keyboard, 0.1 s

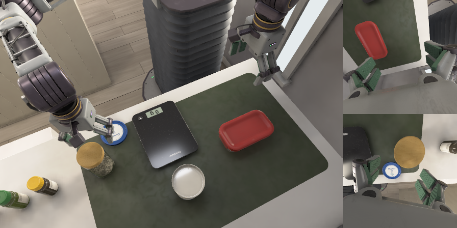R -244 557 241, -1 100 -1, -100 -1 -7, 95. L 205 492 424, 0 100 0, -42 0 91, 112. Camera 712, -3 88 48, 100 4 0

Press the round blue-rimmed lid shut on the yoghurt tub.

R> d2 f6 w10 e4 z17
